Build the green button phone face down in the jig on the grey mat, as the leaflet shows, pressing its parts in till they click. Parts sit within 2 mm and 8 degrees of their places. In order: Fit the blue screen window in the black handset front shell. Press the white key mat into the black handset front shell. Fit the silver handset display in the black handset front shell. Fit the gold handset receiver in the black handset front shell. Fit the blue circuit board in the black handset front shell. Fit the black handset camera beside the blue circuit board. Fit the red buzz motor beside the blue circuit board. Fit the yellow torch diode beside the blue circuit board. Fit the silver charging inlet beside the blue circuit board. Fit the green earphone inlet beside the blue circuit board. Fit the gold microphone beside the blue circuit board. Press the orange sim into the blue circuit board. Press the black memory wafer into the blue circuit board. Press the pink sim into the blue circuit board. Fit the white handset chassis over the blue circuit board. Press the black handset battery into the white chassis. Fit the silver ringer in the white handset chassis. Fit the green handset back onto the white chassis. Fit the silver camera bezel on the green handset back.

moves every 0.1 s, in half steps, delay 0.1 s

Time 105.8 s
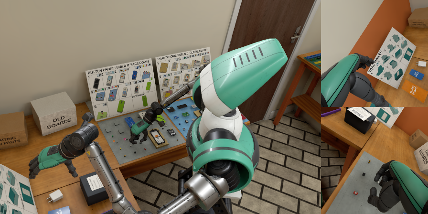C540 R501809535503599489410498456007t517531607i518563608m506543574r490540566l479539559e587719581 L442700399500600500600500492096t515512623i521394624m504394625r487393622l472396602e514711361

R439502435502500500500e497612438
R433506427e481614428
R441508435e471592432
R457516453502498502500e478568442
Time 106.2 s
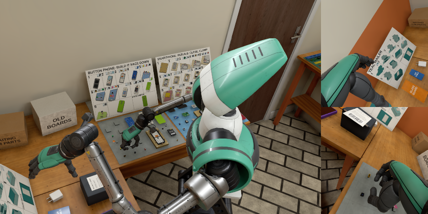C540 R489810521503599489410498455007t517531607i518563608m506543574r490540566l479539559e584740568 L442701399500600500600500492096t515512623i521394624m504394625r487393622l472396602e514711361

R474520470e488550451
R489516487e496528470
R496506496e499510488
hold
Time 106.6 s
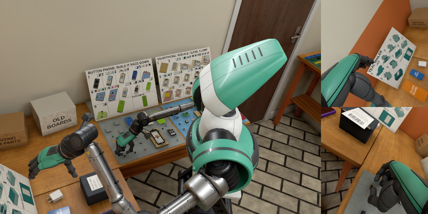C540 R485813517503599490411498455007t517531607i518563608m506543574r490540566l479539559e582747561 L442700399500600500600500492096t515512623i521394624m504394625r487393622l472396602e514711361

hold
R502510500502502500500
R502520502e507512484
R502520502e508516478
